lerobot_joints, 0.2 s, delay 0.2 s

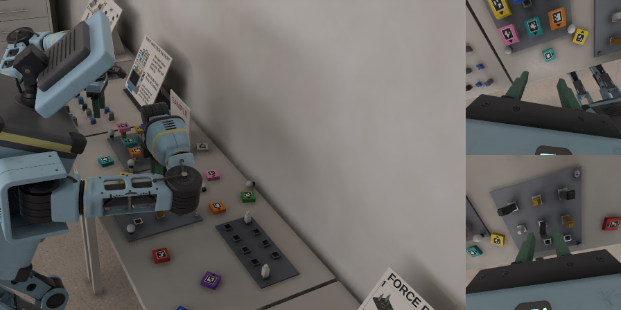R joints 112 19 -80 106 88 -100 87, 436 -32 135, 0 0 -100, -1 -100 0, 34. L joints 144 71 -100 132 -73 96 31, 361 305 208, 0 0 -100, -50 -86 0, 58. Torso joints 404. Base. Camera -59 -1319 1114, 43 72 -55, 88 -48 6
{"right_j1.pos": 112.0, "right_j2.pos": 19.0, "right_j3.pos": -79.9, "right_j4.pos": 106.0, "right_j5.pos": 88.0, "right_j6.pos": -99.6, "right_j7.pos": 86.9, "right_grip.pos": 31, "left_j1.pos": 144.0, "left_j2.pos": 71.0, "left_j3.pos": -99.6, "left_j4.pos": 131.6, "left_j5.pos": -72.6, "left_j6.pos": 96.0, "left_j7.pos": 30.6, "left_grip.pos": 53, "t1.pos": 404.3, "forward.pos": 0.0, "left.pos": 0.0, "turn_left.pos": 0.0}

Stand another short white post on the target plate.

{"right_j1.pos": 112.1, "right_j2.pos": 25.4, "right_j3.pos": -79.2, "right_j4.pos": 96.9, "right_j5.pos": 86.6, "right_j6.pos": -99.4, "right_j7.pos": 71.2, "right_grip.pos": 31, "left_j1.pos": 143.9, "left_j2.pos": 71.0, "left_j3.pos": -99.7, "left_j4.pos": 131.6, "left_j5.pos": -72.7, "left_j6.pos": 95.9, "left_j7.pos": 30.6, "left_grip.pos": 53, "t1.pos": 404.9, "forward.pos": -0.1, "left.pos": 0.0, "turn_left.pos": 0.0}
